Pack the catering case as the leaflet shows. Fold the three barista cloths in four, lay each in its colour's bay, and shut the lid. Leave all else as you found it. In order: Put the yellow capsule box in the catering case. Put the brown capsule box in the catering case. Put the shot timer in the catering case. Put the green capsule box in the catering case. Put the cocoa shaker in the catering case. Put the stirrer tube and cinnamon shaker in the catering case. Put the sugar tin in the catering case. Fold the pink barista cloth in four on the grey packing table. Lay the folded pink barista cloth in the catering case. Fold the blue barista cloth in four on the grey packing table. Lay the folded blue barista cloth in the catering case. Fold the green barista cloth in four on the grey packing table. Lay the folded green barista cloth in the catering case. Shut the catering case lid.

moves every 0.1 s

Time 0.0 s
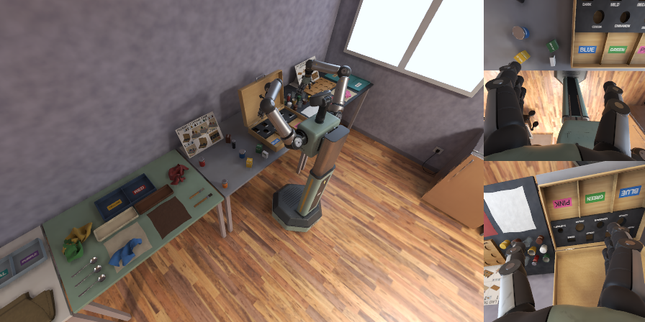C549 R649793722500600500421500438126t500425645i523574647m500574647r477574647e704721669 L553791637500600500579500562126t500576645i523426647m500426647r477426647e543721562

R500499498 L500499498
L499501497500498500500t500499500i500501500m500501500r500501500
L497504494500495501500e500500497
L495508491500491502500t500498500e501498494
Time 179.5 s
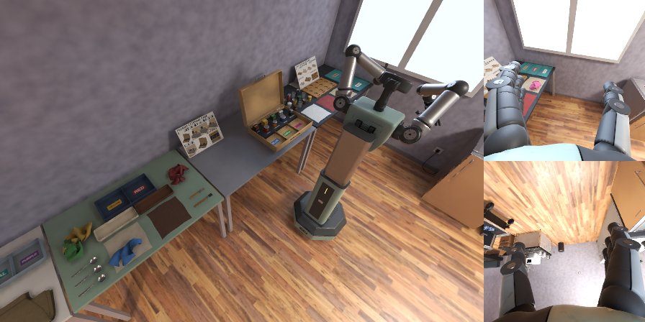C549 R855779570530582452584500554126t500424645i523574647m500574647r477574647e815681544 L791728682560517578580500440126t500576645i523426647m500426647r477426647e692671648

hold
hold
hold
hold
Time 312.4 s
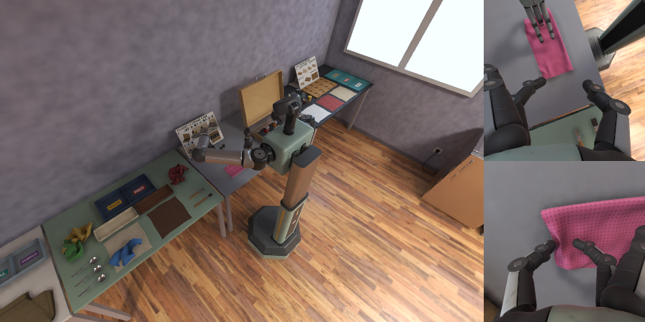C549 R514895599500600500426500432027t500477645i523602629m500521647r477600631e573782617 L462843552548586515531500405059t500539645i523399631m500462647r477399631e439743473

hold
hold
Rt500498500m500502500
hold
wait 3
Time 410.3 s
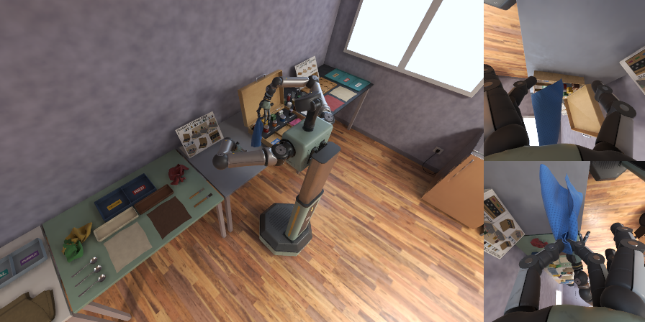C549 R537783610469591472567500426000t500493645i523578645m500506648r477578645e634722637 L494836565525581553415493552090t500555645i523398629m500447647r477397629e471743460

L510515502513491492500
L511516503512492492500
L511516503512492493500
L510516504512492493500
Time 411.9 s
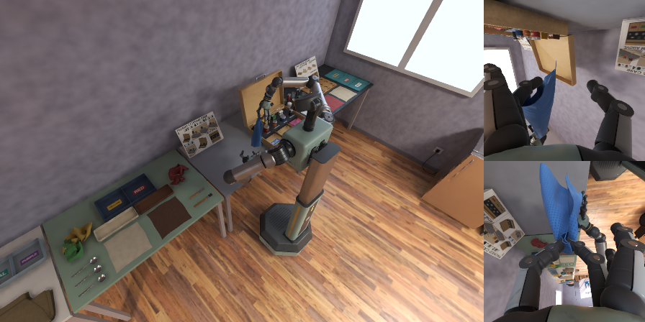C549 R537783610469591472567500426000t500493645i523578645m500506648r477578645e634722637 L514858584504509600400497505071t500546645i523402633m500458647r477398629e482795469

L517510518515493499500t500490500m500505500
L517510518516492499500m500505500
L517509516515492499500t500496500m500505500
L516508514513494499500t500495500m500505500
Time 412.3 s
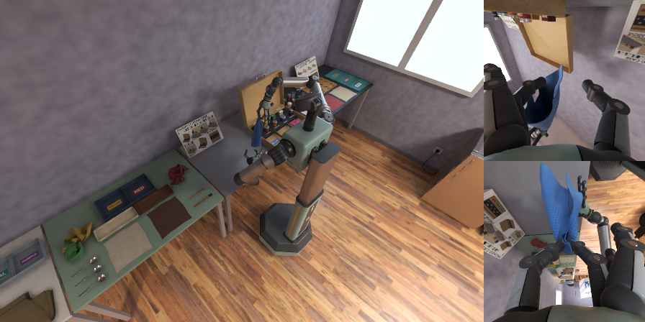C549 R537783610469591472567500426000t500493645i523578645m500506648r477578645e634722637 L521862592494486599400499494058t500539645i523402633m500463647r477397629e498814479

L512506512511495499500t500495500m500505500e540530513
L509504509508496500500m500505500e534523508
L506503505505497500500t500498499e524514505
L503502502t500492498i500497498m500513497r500503503
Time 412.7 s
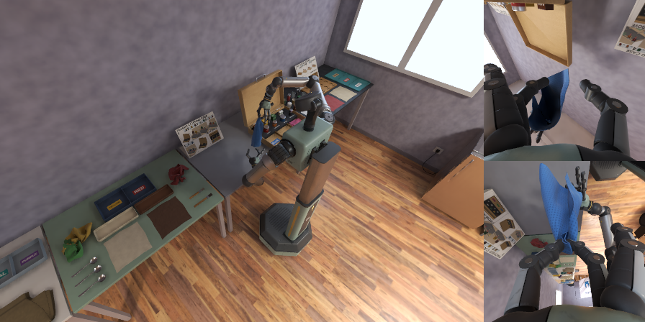C549 R537783610469591472567500426000t500493645i523578645m500506648r477578645e634722637 L524864596489476596401500489049t500534645i523402633m500468647r477397629e512824483

Lt500498500i500495496m500502500r500500501
L500499500500499500500t500495500i500496497m500506499
Lt500501501i500497497m500496501r500499499
hold
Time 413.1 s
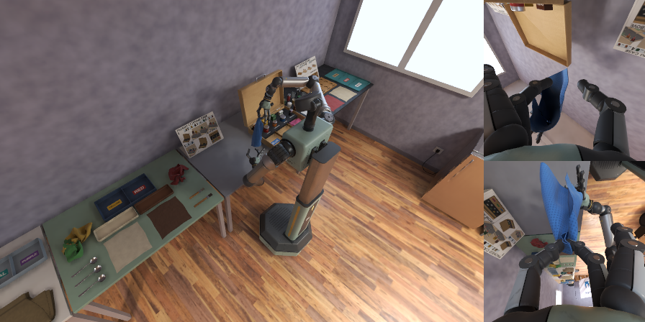C549 R537783610469591472567500426000t500493645i523578645m500506648r477578645e634722637 L524864596488476596401500488041t500531645i523398630m500473646r477399631e513825484

L500498502t500501500i500499499r500498498
L499496505m500499500
L498495508
L497495510r500498498
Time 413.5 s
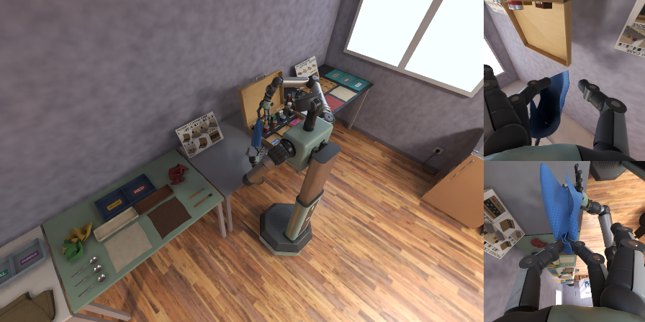C549 R537783610469591472567500426000t500493645i523578645m500506648r477578645e634722637 L523863599488476596401500488043t500532645i523397629m500471646r477399631e513825485

L497494511t500496499i500502501m500505499r500499499
L497493511t500499500i500501500m500501500r500498498
L498494510t500497500m500504500r500498498
L498495508t500500501i500498499m500499501r500496497
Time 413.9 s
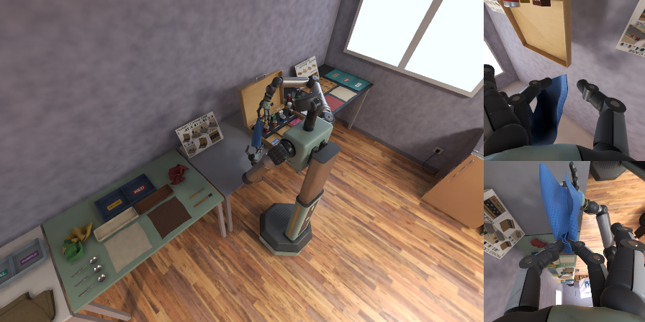C549 R537783610469591472567500426000t500493645i523578645m500506648r477578645e634722637 L521861604488476596401500488039t500530645i523399629m500473646r477400632e512824488

L499496506i500499500
L499497504i500499500r500497497
Lr500499499
hold
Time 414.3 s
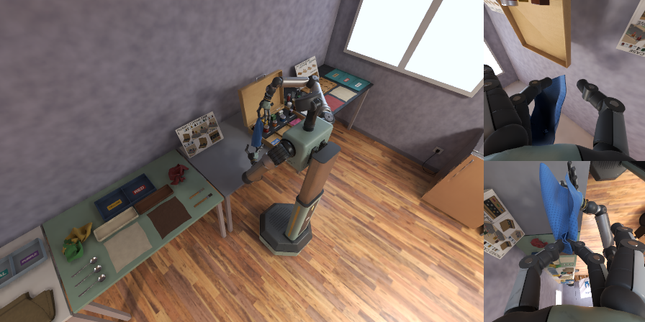C549 R537783610469591472567500426000t500493645i523578645m500506648r477578645e634722637 L521860606488476596401500488040t500530645i523397629m500472647r477397629e512823489

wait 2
Lt500497500m500502500
Lt500497499m500503499
Lt500490497i500502502m500514496r500503503
Lt500497500i500501500m500503500r500501500
Lt500494498i500501501m500508498r500502501
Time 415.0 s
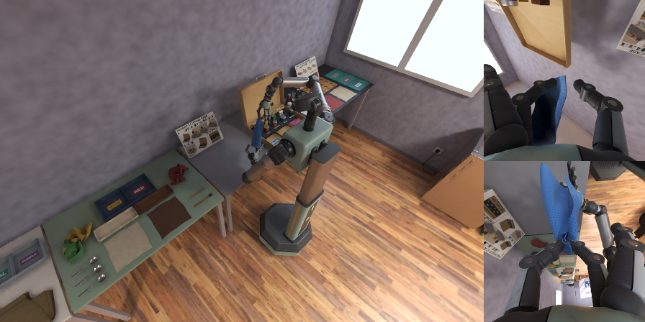C549 R537783610469591472567500426000t500493645i523578645m500506648r477578645e634722637 L521860606488476596401500488027t500524644i523399631m500480645r477399631e512823489

Lt500501501i500499499m500495502r500499499
Lt500500501m500499501
Lt500502501
Lt500496499i500499499m500508498r500498498
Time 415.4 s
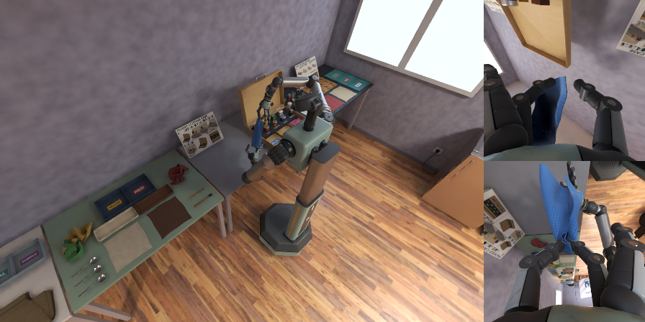C549 R537783610469591472567500426000t500493645i523578645m500506648r477578645e634722637 L521860606488476596401500488029t500525645i523399631m500478646r477399631e512823489

Lt500499500i500498498m500501500r500498498
Lt500497499m500503499
Lt500491497i500501500m500511496r500500499
Lt500498501i500498498m500500501r500497497
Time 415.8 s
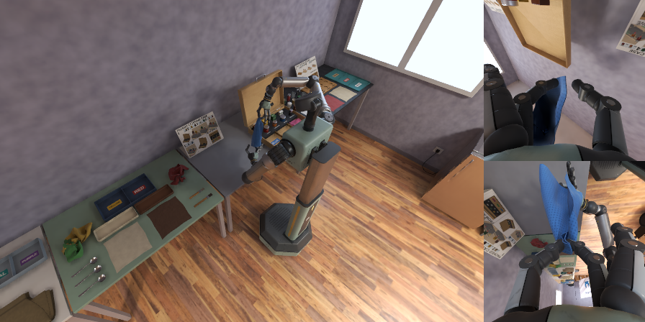C549 R537783610469591472567500426000t500493645i523578645m500506648r477578645e634722637 L521860606488476596401500488016t500520643i523401633m500486644r477402633e512823489

Lt500497501m500501502
Lt500499502
Lt500497499i500497497m500506498r500497497
Lt500500501i500497497m500501500r500496496
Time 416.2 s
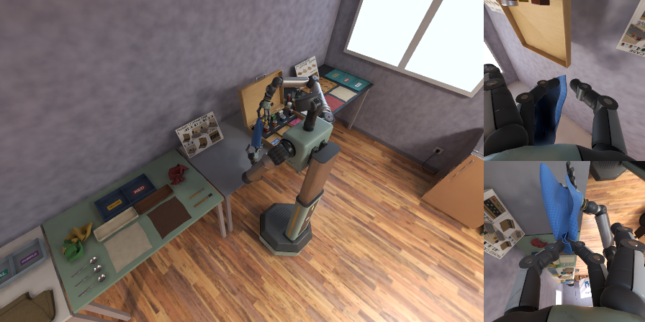C549 R537783610469591472567500426000t500493645i523578645m500506648r477578645e634722637 L521860606488476596401500488013t500518644i523401633m500487646r477402633e512823489

Lt500497500m500503500
Lt500497501i500496496
Lt500498499m500502499r500496496
Lt500491496i500498498m500514494r500498498
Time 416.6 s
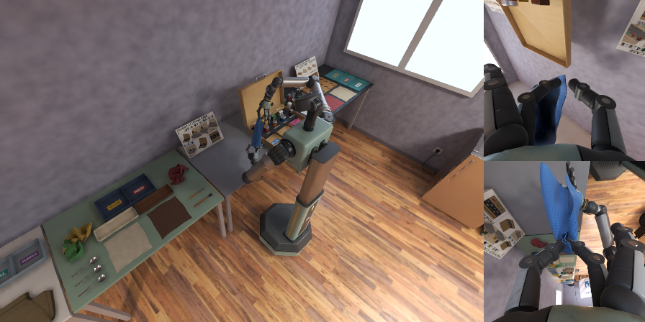C549 R537783610469591472567500426000t500493645i523578645m500506648r477578645e634722637 L521860606488476596401500488010t500516645i523402633m500488646r477402633e512823489

Lt500498500i500496496m500501500r500495496
Lt500495499i500497497m500507498r500496497
Lt500491497i500499500m500511495r500499500
Lt500488495i500503502m500517492r500505504
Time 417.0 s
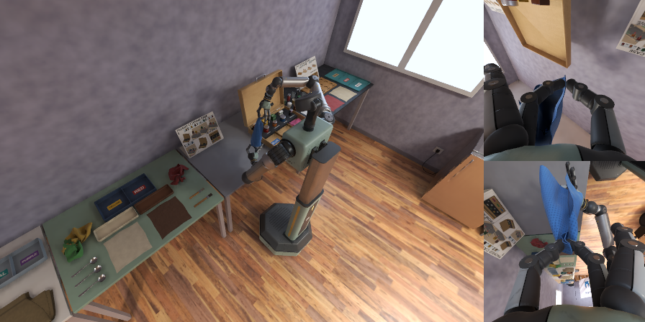C549 R537783610469591472567500426000t500493645i523578645m500506648r477578645e634722637 L521860606488476596401500488000t500511643i523403634m500494644r477400632e512823489

Lt500483492i500505504m500523487r500508506
Lt500483492i500506505m500523487r500507506
Li500507505m500524486r500505503
Lt500483492i500505503r500502501
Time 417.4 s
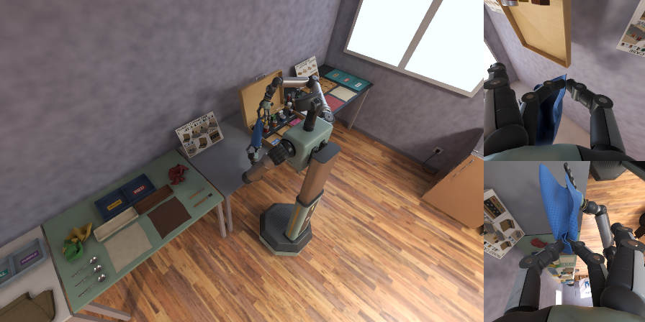C549 R537783610469591472567500426000t500493645i523578645m500506648r477578645e634722637 L521860606488476596401500488000t500509643i523410639m500495644r477410639e512823489

Lt500483491i500503502r500502501
Li500504502m500524485r500505503
Lt500483491i500505503r500506503
Li500504502r500505503
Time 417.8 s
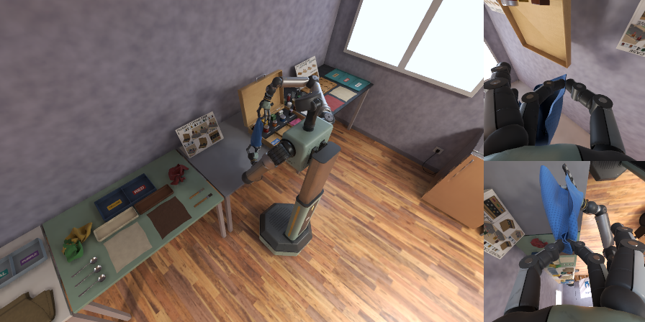C549 R537783610469591472567500426000t500493645i523578645m500506648r477578645e634722637 L521860606488476596401500488000t500509643i523415642m500495644r477415642e512823489

Li500504502r500504502
Lr500504502
Li500503502
R501500499 L500497499499501500500i500503501r500503501
R503501501 L497494497497502500500r500503501
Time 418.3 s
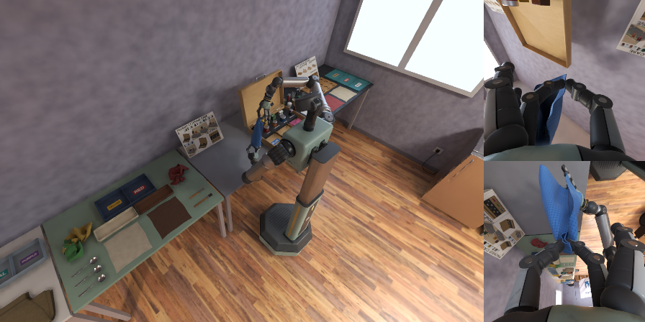C549 R537783610469591472567500426000t500493645i523578645m500506648r477578645e634722637 L521860606489476596401500488000t500509643i523418644m500495644r477420644e511823489

R506502503 L492490495493503500500i500501500
R508504505 L488485493489505500500i500503501r500502501
R508505506 L486481493488506501500
R508505507 L487480492487507500500
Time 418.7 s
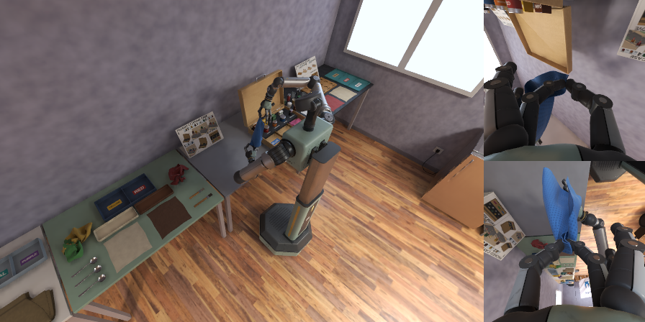C549 R540785612469591472567500426000t500493645i523578645m500506648r477578645e637723637 L516854604495490599400498495000t500509643i523422645m500495644r477422645e496812482

R509505508 L487480492486507500500
R510506508 L486480493486507501500e466456486
R510506507 L488481494487507501500e471457489
R509506507 L489481494487507500500
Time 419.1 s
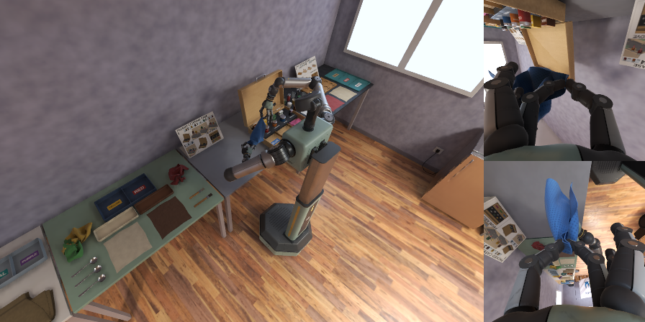C549 R543788616469591472567500426000t500493645i523578645m500506648r477578645e641725638 L511847601504511599400498505000t500509643i523423645m500495644r477423645e481794475

R508506507 L490480495487507500500
R506507505 L490480495487507501500
R505508504 L490480496487507503500
R504508503 L491480497488508504500
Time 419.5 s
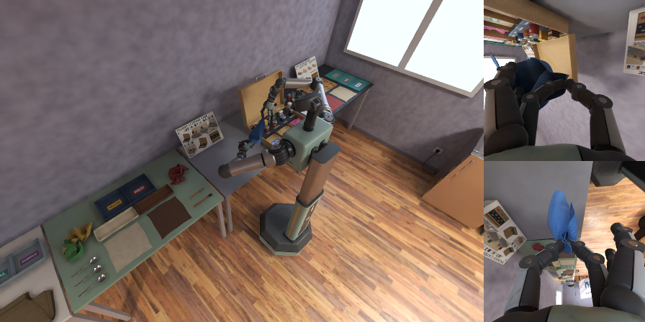C549 R546791619469591472567500426000t500493645i523578645m500506648r477578645e643727639 L506839598514530594401498515000t500509643i523423645m500495644r477423645e474777469

R504509503 L493480498488508504500
R504511503499500501500 L494481497488508504500
R503512503 L494481497488508505500
R502512502 L494481497487508505500
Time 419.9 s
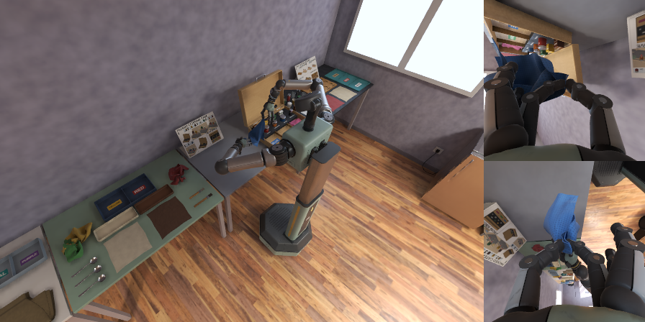C549 R547796621468590471567500426000t500493645i523578645m500506648r477578645e645730639 L503831597522547585404496527000t500509643i523423645m500495644r477423645e471765468

R502512501500501501500 L495481497487508504500
R502512500499501501500 L495482497488508504500
R502512500499500501500 L495481497488508505500e497473517
R501512500 L495481497488508505500
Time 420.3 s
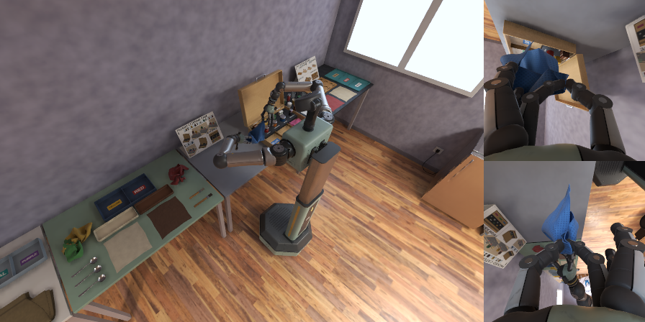C549 R547802621467590470567500426000t500493645i523578645m500506648r477578645e646734640 L500824595528563572408496539000t500509643i523423645m500495644r477423645e469753472

R502512500500500501500e500504501 L495481498487507505500
R503512499499500501500 L496482498487507504500
R503512499 L496482498488508505500
R503512500 L496482498489508505500
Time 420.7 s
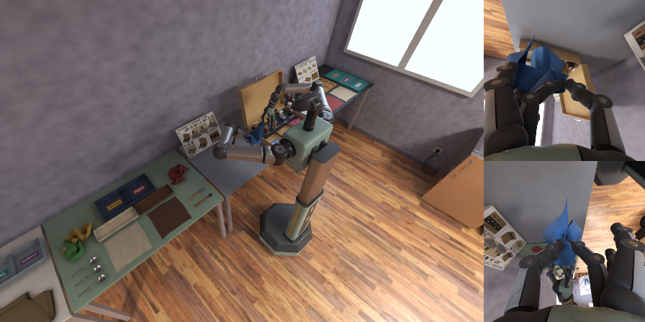C549 R547808621466589469567500426000t500493645i523578645m500506648r477578645e647736641 L498816594530577556413498550000t500509643i523423645m500495644r477423645e469742480

R502511500500500501500 L497481499489508506500
R502513499499500501500 L498481499490509507500
R503513499499500501500 L500482499491509508500
R503513500 L501482500492508509500
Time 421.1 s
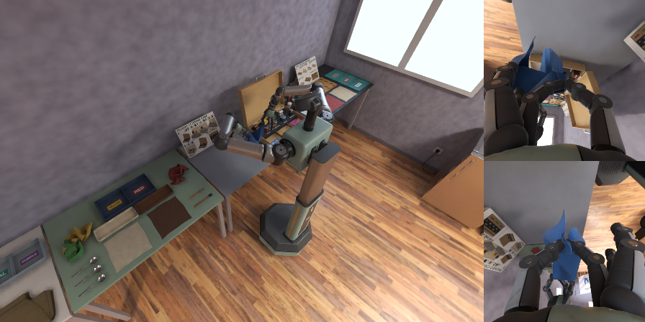C549 R548814622466588468567500426000t500493645i523578645m500506648r477578645e648739641 L496809593528587540420498560000t500509643i523423645m500495644r477423645e472732490

R502512500500501501500 L502481501492509509500
R501512500 L503483500491509509500
R501512500499500501500 L503483501491509509500
R501512500 L501483501492509508500
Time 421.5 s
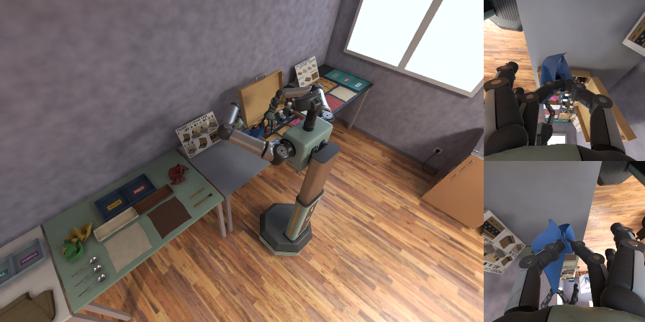C549 R548819622464588468567500425000t500493645i523578645m500506648r477578645e648743641 L497802594520595525430497571000t500509643i523423645m500495644r477423645e477722501

R502513500499500501500 L501482501492509508500
R502512500 L501482500491509509500
R502511499500500501500 L502482500492508509500e526475527
R502510499 L502485500493507507500e527474523
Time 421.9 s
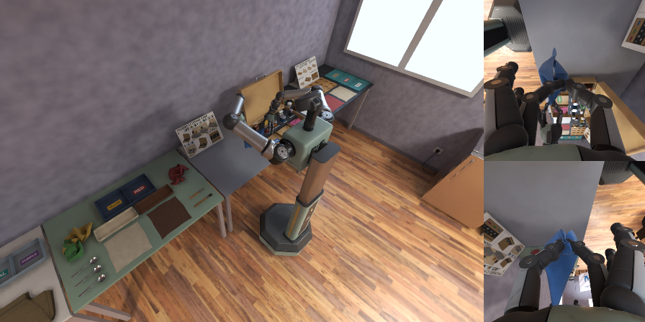C549 R549825623463587467567500426000t500493645i523578645m500506648r477578645e649746641 L497794594511599511440498580000t500509643i523423645m500495644r477423645e486711512

R503507499 L501488499494506506500e524479519
R501505499 L500492499496504505500e517488514
R500503499 L500496498498503503500e510495510
hold
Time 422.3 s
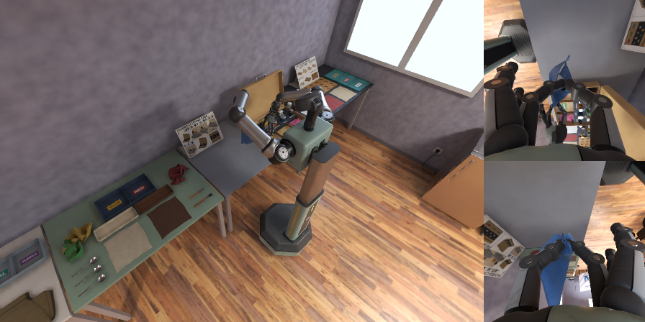C549 R549828623463587467567500426000t500493645i523578645m500506648r477578645e649747642 L497790594504600503446499584000t500509643i523423645m500495644r477423645e493704517

hold
hold
hold
hold
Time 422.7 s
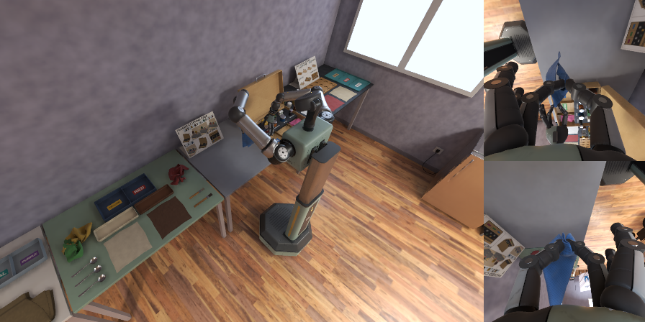C549 R549828623463587467567500426000t500493645i523578645m500506648r477578645e649747642 L497790594504600503446499584000t500509643i523423645m500495644r477423645e493704517

hold
hold
hold
hold
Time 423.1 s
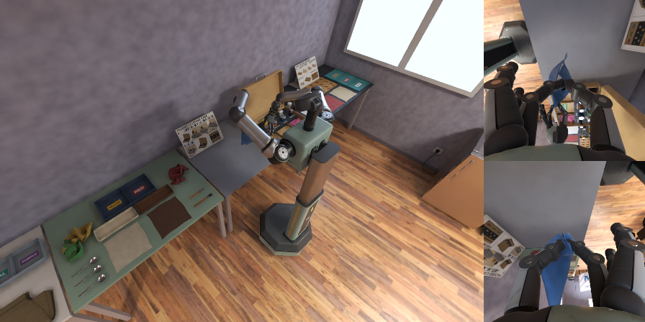C549 R549828623463587467567500426000t500493645i523578645m500506648r477578645e649747641 L497791594504600503446499584000t500509643i523423645m500495644r477423645e493704517

hold
hold
hold
hold
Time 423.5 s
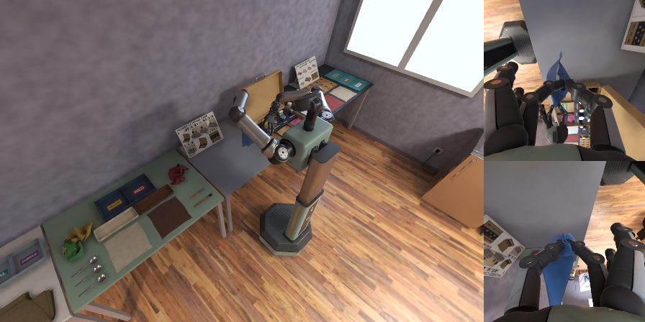C549 R549828623463587467567500426000t500493645i523578645m500506648r477578645e649747642 L497791594504600503446499584000t500509643i523423645m500495644r477423645e493704517

hold
hold
hold
hold
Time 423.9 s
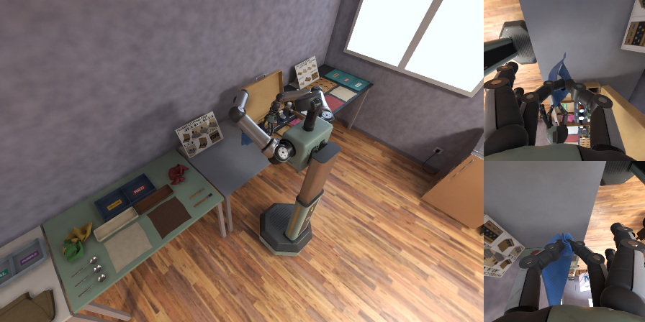C549 R549828623463587467567500426000t500493645i523578645m500506648r477578645e649747642 L497791594504600503446499584000t500509643i523423645m500495644r477423645e493704517

hold
hold
hold
Rt500517492i500505498m500473484r500505497
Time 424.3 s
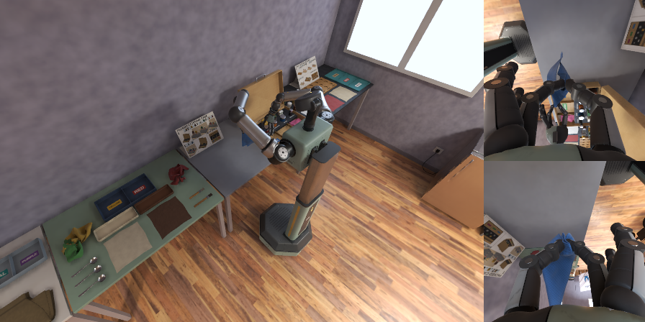C549 R549828623463587467567500426000t500493645i523578645m500506648r477578645e649747642 L497791594504600503446499584000t500509643i523423645m500495644r477423645e493704517

Rt500506497i500516491m500488493r500514492
Rt500497500i500518489m500501498r500519489
Rt500495500i500520487m500503499r500516490
Rt500495500i500513490m500502498r500511492
